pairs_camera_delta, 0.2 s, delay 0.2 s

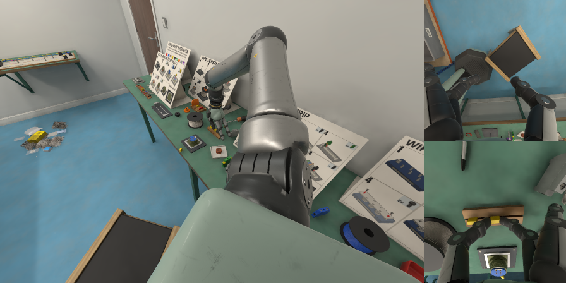R 19 -72 884, 0 73 69, 60 55 -58, 13, tips 0 -16 144, 23 94 137, 0 14 146, -23 92 138. L -426 294 234, 0 73 69, -47 -61 64, 57, tips 0 38 145, 23 -102 130, 0 -36 146, -23 -99 133. Base. Head -63 43. Camera 588, 0 -73 -69

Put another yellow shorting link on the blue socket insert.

R: position x=+0 y=-6 z=-5 grip=-13 thumb thumb_x=+0 thumb_y=+11 thumb_z=-4 index index_x=+0 index_y=-9 index_z=+6 middle middle_x=+0 middle_y=-16 middle_z=-6 ring ring_x=+0 ring_y=-8 ring_z=+5 | L: position x=+0 y=+0 z=+0 grip=+1 thumb thumb_x=+0 thumb_y=+1 thumb_z=+0 index index_x=+0 index_y=+0 index_z=+0 middle middle_x=+0 middle_y=+0 middle_z=+0 ring ring_x=+0 ring_y=-4 ring_z=-4 | base forward=+0 left=+0 turn_left=+0.0
